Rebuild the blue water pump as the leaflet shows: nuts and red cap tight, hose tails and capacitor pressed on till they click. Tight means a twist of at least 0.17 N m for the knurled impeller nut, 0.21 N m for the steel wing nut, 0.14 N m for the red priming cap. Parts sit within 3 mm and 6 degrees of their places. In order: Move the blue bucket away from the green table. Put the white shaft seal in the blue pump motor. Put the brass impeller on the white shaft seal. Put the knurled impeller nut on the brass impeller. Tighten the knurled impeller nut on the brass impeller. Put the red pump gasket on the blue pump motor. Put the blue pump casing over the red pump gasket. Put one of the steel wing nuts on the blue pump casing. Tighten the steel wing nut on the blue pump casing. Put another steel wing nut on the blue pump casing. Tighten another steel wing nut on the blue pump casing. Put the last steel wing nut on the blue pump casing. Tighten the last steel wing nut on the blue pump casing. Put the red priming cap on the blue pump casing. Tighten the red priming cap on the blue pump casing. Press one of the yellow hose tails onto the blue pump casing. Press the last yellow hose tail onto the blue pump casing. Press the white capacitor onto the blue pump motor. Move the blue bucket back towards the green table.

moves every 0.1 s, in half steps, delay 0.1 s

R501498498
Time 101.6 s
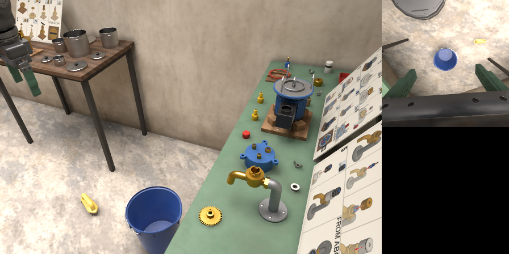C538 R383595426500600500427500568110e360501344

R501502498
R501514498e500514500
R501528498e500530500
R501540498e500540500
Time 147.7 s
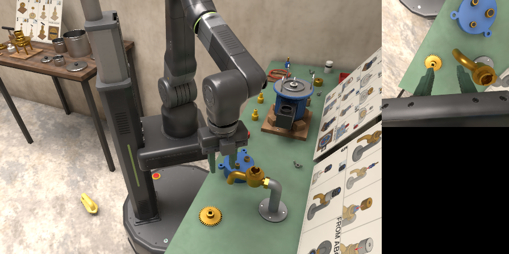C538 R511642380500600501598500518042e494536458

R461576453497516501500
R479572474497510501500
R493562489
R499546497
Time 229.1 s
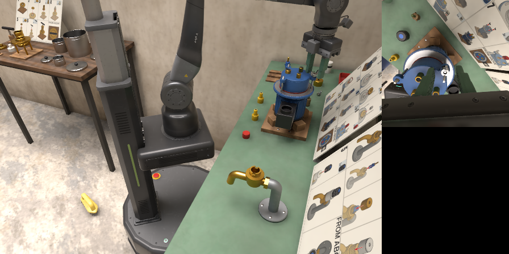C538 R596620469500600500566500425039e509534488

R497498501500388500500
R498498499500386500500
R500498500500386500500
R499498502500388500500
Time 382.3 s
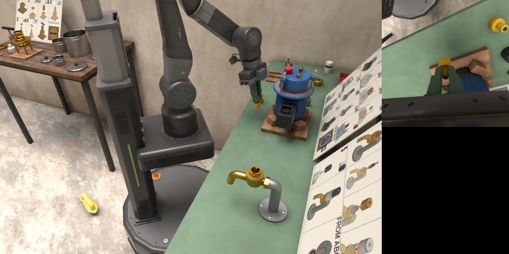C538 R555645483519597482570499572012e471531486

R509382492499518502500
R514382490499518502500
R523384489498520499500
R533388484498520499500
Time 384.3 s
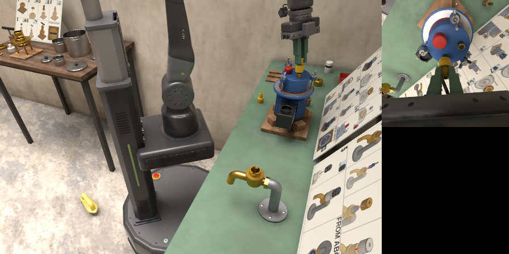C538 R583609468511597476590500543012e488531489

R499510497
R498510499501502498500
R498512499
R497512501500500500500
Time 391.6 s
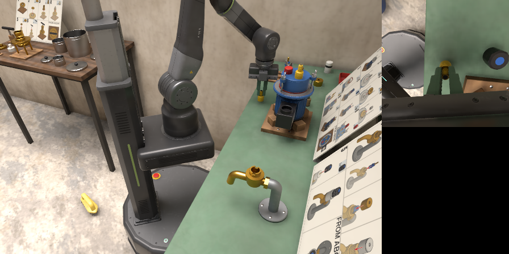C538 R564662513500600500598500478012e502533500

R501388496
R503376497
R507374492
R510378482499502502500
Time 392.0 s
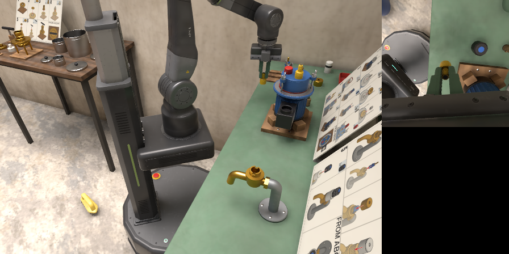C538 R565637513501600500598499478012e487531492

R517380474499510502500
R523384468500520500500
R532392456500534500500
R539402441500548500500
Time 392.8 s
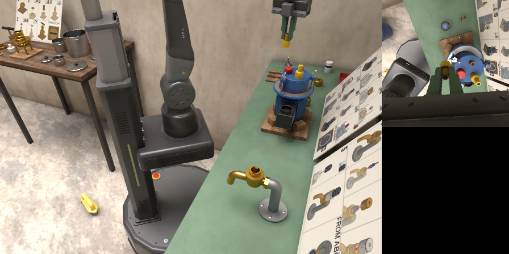C538 R581596490500600501576500435012e490531490

R540540444498512499500
R522554472
R508548490
R501536496
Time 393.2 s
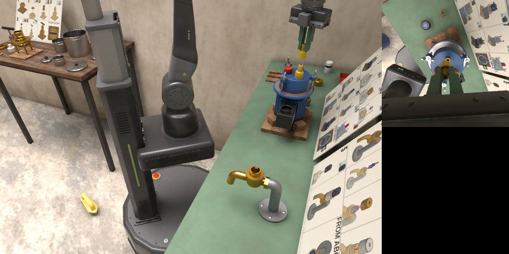C538 R588605480500600500570500429012e497532490

R501518498
hold
hold
hold
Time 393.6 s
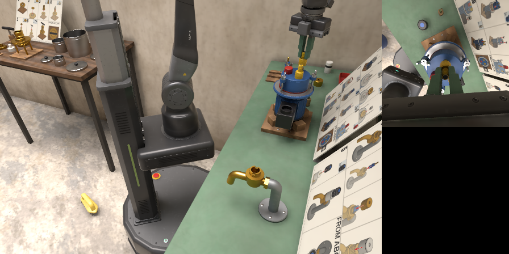C538 R588608479500600500571500429012e498532490

R498504499
R498508499
R498510499
R497510501
R499512502
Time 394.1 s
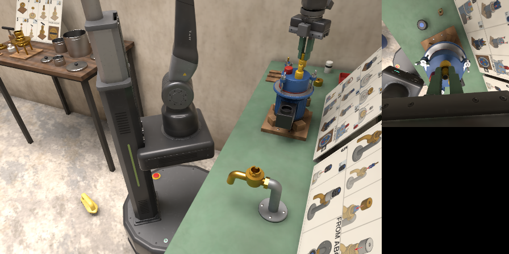C538 R588610479500600500571500429012e498532490

R499512502
R498514499
R500518500
R499514502
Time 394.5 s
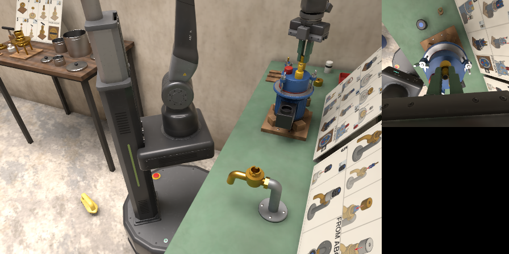C538 R588613479500600500571500429012e499532490

R499510502
R499508502
R499510502
R499512502
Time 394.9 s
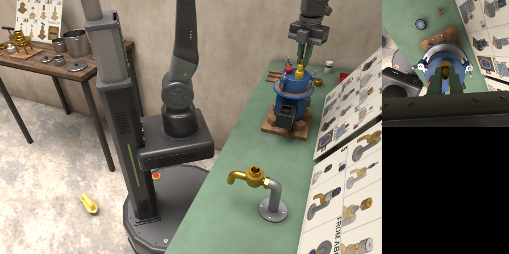C538 R588615479500600500570500429012e500532490

hold
R500506500
R502502501
R502500501
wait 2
R502500501500500500514
hold
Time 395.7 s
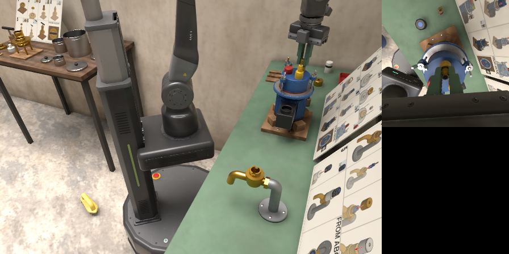C538 R588615479500600500570500429012e500532490

hold
hold
hold
hold
R498490499
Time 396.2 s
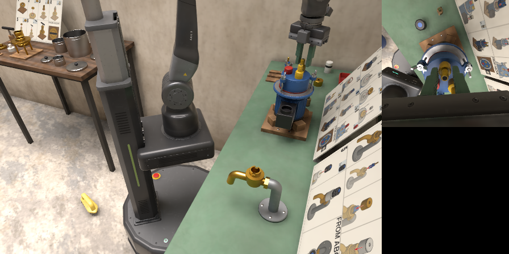C538 R589615479500600500570500429026e500532490

R498474499
R510470514501496498500
R528484541501492498500
R543506565501476498500
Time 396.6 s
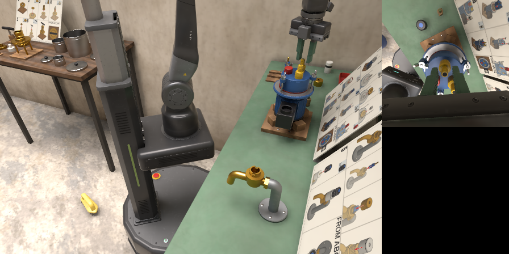C538 R590610481501600500572500430026e501532491

R554524579503450499500
R557532582504430495500
R556532578504420493500
R554530573503416492500
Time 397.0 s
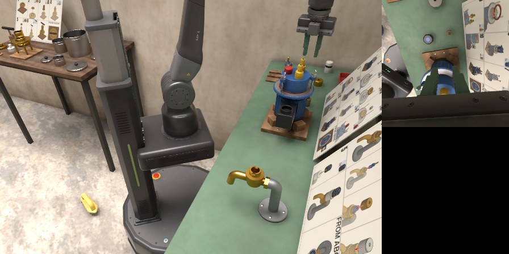C538 R602615498502600502593499464026e512535496

R550532572503416491500
R547536573503416491500
R548536571501414490500
R548536571500414487500
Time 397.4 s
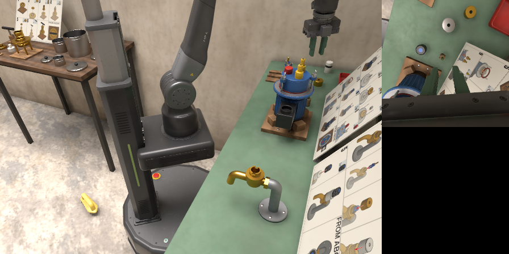C538 R614623513505600506596493527026e523540502

R548532571500416487500
R550530572498416487524
R554532573498416487500
R552534572499416485500
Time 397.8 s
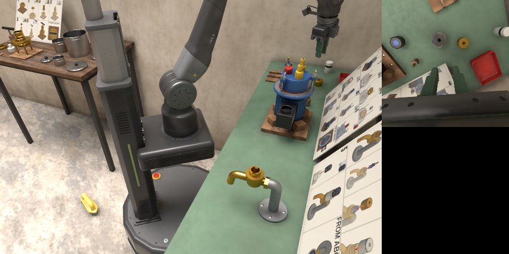C538 R625630529509599510560487579026e533547509

R552532572497416484500
R550530572495416484500
R550532572495416484500
R550534570496416482500
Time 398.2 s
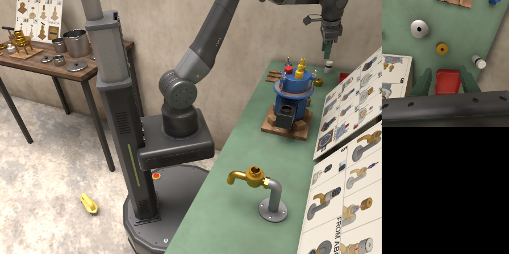C538 R637638545513598514500486599050e544556517

R550532570494416481500
R550532572494422481500
R550534572494430481500
R545534566494448485500
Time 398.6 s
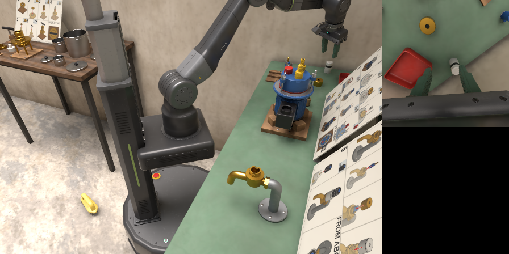C538 R648645561516597517443495582050e553568526

R538532555497470491500
R527528539499486496500
R516524522501494498500
R508514509
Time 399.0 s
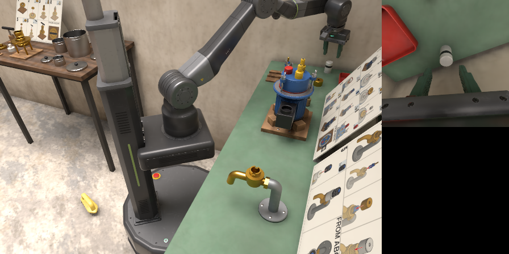C538 R656653571517597518427500568050e559579532

R502506501
hold
hold
hold
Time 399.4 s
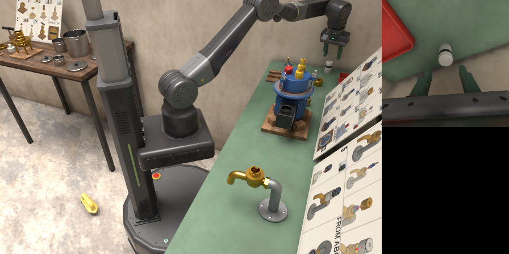C538 R656654572518597519426500568050e559579532

hold
hold
R497496497
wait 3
R498510499
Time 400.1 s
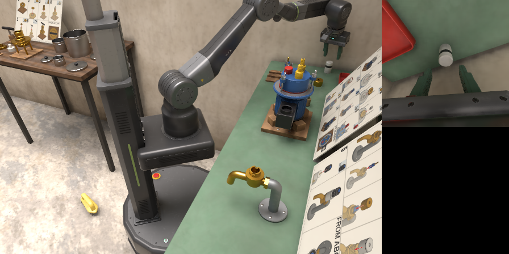C538 R656654572518597519426500568050e559579532

R497526501
R497538501
R498542499
R499538497
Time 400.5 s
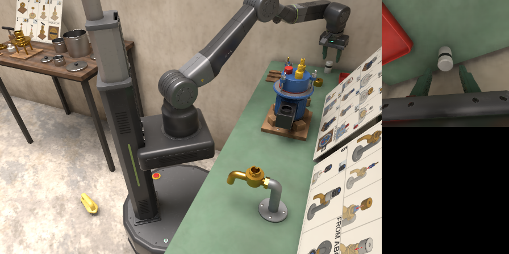C538 R656660572518597519426500568050e560581533

R497526497
hold
R498500499
hold
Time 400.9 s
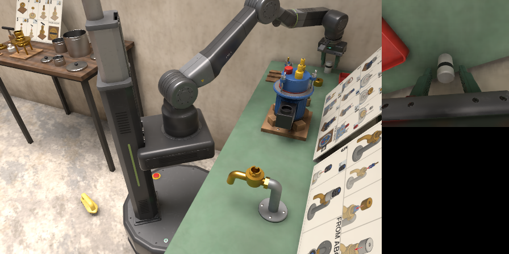C538 R656665572518597519426500568050e561582533

R498500499500500500468
hold
R499498497
hold
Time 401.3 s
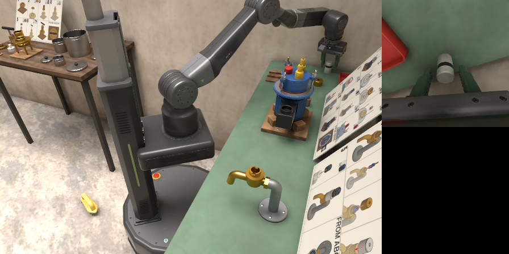C538 R656665572518597519426500568050e561582533

hold
hold
hold
hold
R498480499
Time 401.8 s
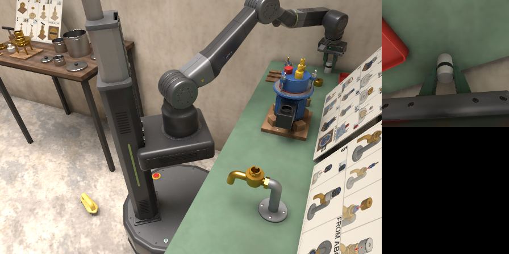C538 R656665572518597519426500568029e561582533

R496462499
R490438492
R480424485
R451416469
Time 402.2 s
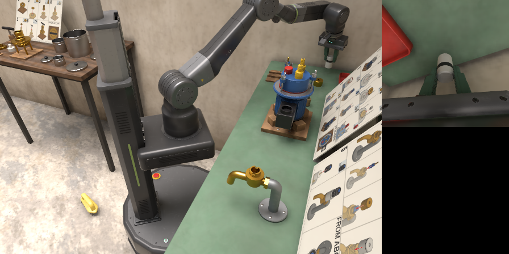C538 R654654571518597519426500568029e557576531

R425418458
R414416454
R415420452
R418428443
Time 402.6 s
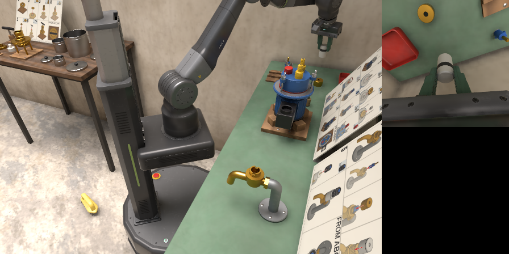C538 R637636562518596519426500568029e541556522

R422434430
R426438418499502502500
R430442413
R436446407
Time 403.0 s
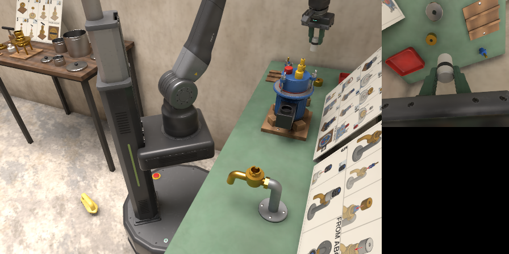C538 R621623545518596519427500568029e524542510

R440446402
R443448399
R445452399
R447456395499502502500
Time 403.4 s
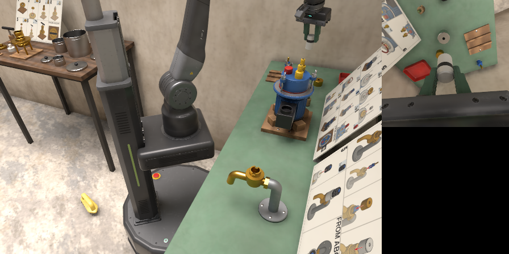C538 R609612524518596519427500568029e509535499

R447456394
R448456396
R447454400
R448456398
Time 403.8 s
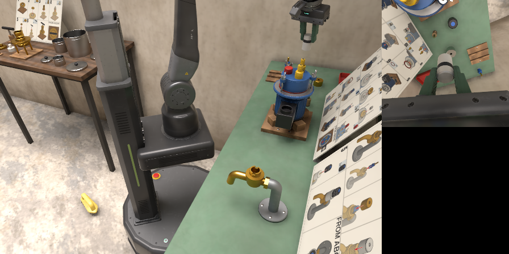C538 R597603502518597519428500569029e495531491

R448456396498502499500
R449456394
R449454394
R451456395
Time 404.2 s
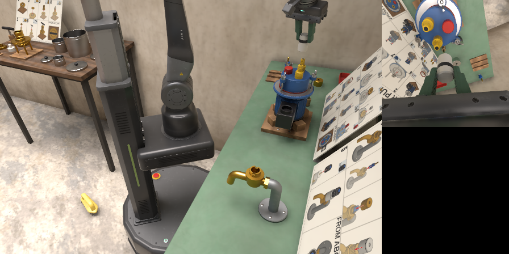C538 R586594480519596519428500570029e485530488

R453468396499502502500
R452502399
R455542407
R465580429
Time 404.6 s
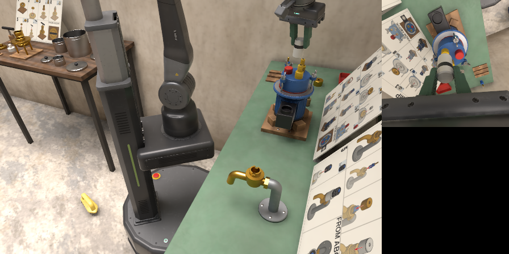C538 R576594458518596519429500570029e482530488

R478606453
R488610473
R494602487
R497584495
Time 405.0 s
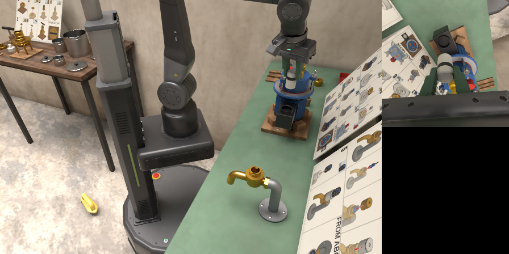C538 R572616451518597519429500570029e486531486

R499568497
R500546500
R497530501
R497514501
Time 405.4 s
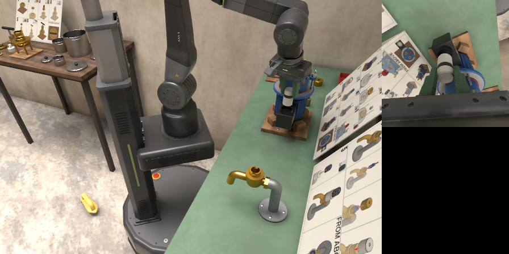C538 R572628451518597518429500570029e490531485

hold
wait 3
R501500503
R501500504
hold
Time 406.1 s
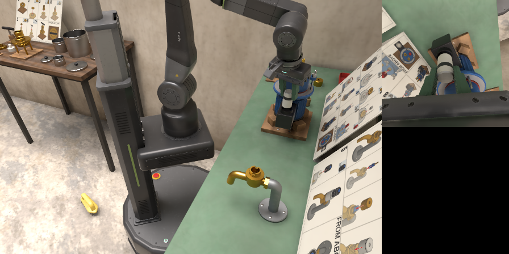C538 R572628451518597518429500570029e491531485

hold
hold
R500504500
R498508499
R498510499
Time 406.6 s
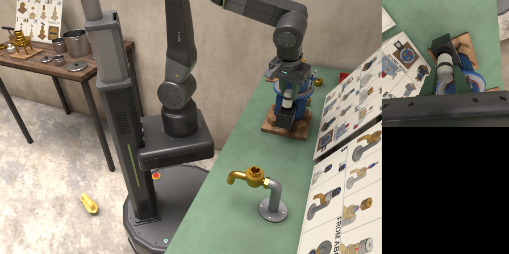C538 R572629451518597518429500570029e491531484

R497512501
R497516501
R497516501
R498518499500502500500
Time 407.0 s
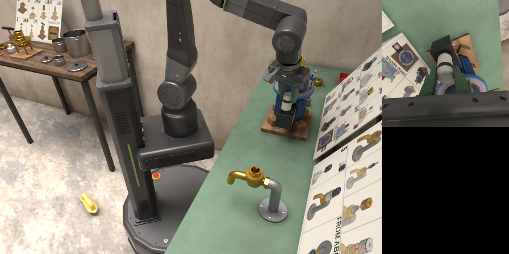C538 R572632451519596519429500570029e492531484

R496518499
R496518499499500502500
R496520499
R496518499
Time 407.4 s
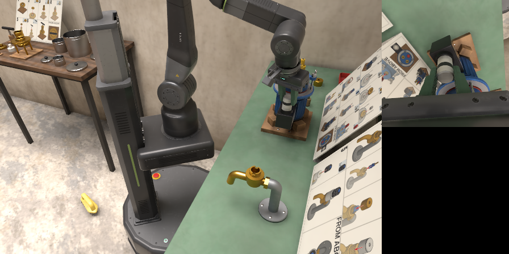C538 R572634451519596519429500571029e493531484

hold
R496510499
R496504501
R496502501
hold
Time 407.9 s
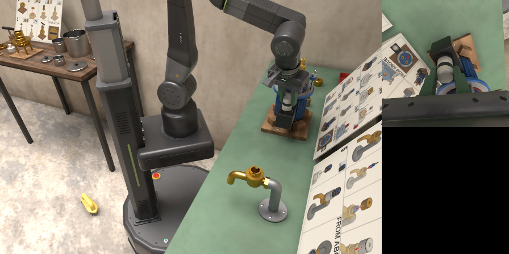C538 R572634451519596519429500571029e493531484

hold
R498498499500500500500
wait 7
R499500502500500500515
R499500502500500500514
hold
hold
hold
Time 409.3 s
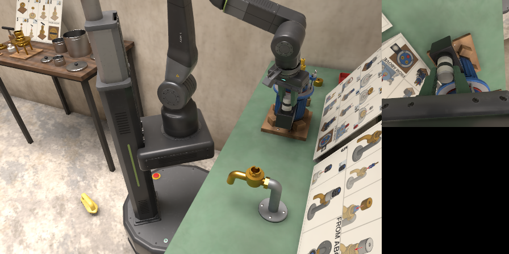C538 R572634452519596519429500571043e493531484

hold
R498496499
R494482498499500502500
R492462497
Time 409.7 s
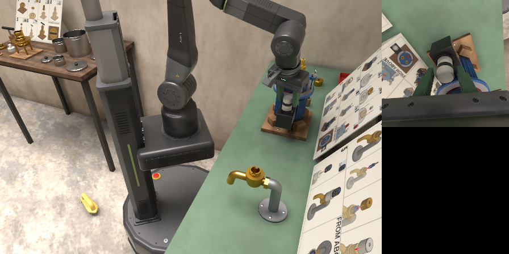C538 R572633451519596519429500571043e492531484

R493434496
R494410498
R492388506
R492382523
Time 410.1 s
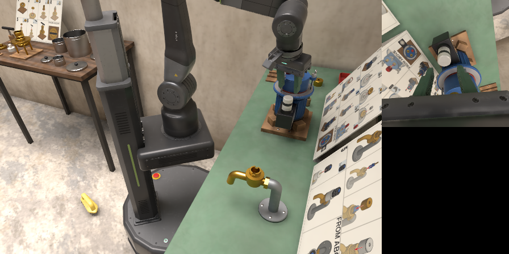C538 R571614451518597518429500571043e484530487

R495404564498498499500
R498438605497496501500
R501470629497492501500
R503490636497490501500
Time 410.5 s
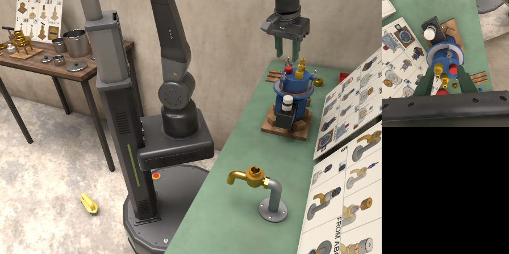C538 R570599470518597517427501569043e473531490

R502498638497486501500
R502498638496484499500
R500502637496484499500
R494506637497484501500
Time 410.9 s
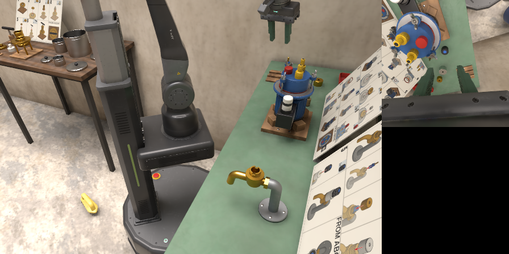C538 R571599500516598515420504560043e469531486

R486514637497484501500
R477524636496484501500
R469536631496484501500
R460548624497484501500
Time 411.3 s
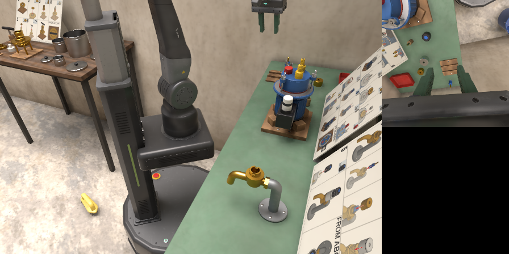C538 R566603528514598512414506551043e474531485

R451560614497484503500
R443568607497484503514
R438574602497484501500
R435578598497484501500
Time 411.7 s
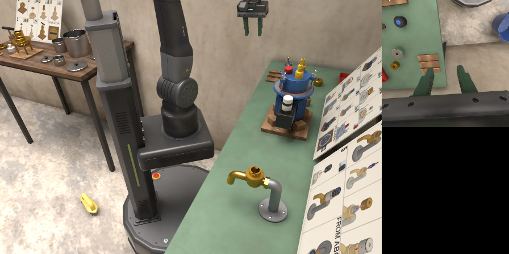C538 R555617552511599510409506541043e481530489

R433584592497482503500
R433586587497482503500
R431586580497484503500
R428586577497484503500
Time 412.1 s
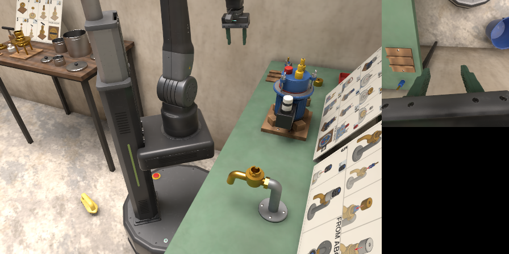C538 R541634571509599508404506529057e486531502

R422588575497484503500
R418588574499484504500
R416590569498482506500
R415590564497482508500
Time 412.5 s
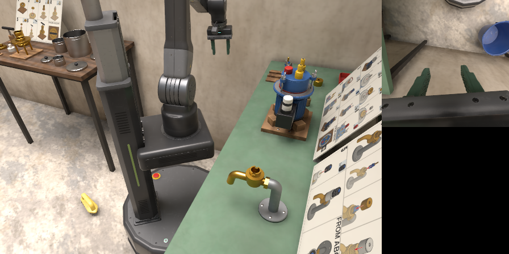C538 R524653587506600505402505517057e488535520

R415590564497484508500
R415592564497484508500
R417594565497484508500
R420596562497484508500
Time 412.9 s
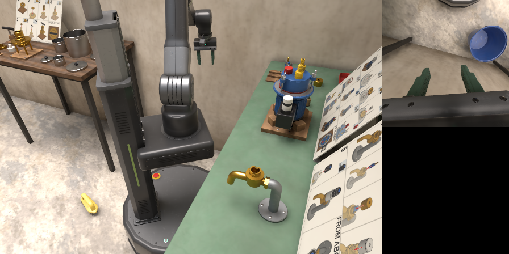C538 R506672601500600503400500505057e485544542

R425598559497484508500
R428602556497484508500
R432606553499484508500
R434608552500486506500
